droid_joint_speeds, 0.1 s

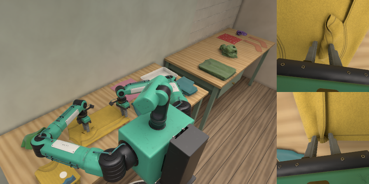R joints 75 44 -89 105 90 -91 -30, 509 -203 832, -25 0 -97, 97 1 -25, 28. L joints 78 26 -90 88 90 -89 -28, 578 93 827, -21 0 -98, -98 -1 21, 28. Torso joints 594. Base. Camera -313 540 1946, 54 -57 -62, -69 -72 6

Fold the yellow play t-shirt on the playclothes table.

[0.11, 0.10, -0.17, 0.24, -0.48, 0.38, 0.16, 0.75, 0.03, 0.07, -0.05, 0.16, -0.41, 0.23, 0.11, 0.75, -0.001, 0.000, 0.000, 0.00]
